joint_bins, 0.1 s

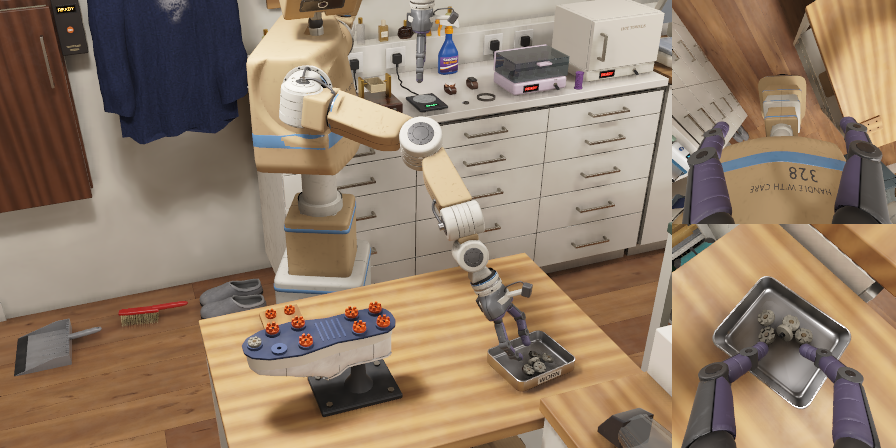R joints 83 13 126 56 39 -15 -54, 524 -577 844, 49 -18 -85, -35 -94 0, 36, tips 0 -27 146, 0 26 147. L joints 163 -16 -120 77 -39 78 -67, 283 -28 1268, 0 0 -100, 0 -100 0, 126, tips 0 75 146, 0 -74 147. Torso joints 556. Base. Camera 361 -1873 1880, -14 86 -50, 99 14 -4

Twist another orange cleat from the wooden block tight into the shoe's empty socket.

136 124 123 140 135 126 124 73 128 128 128 128 128 128 128 128 128 128 128 128 128 255 128 128 128 128 128 128 128 128 128 128
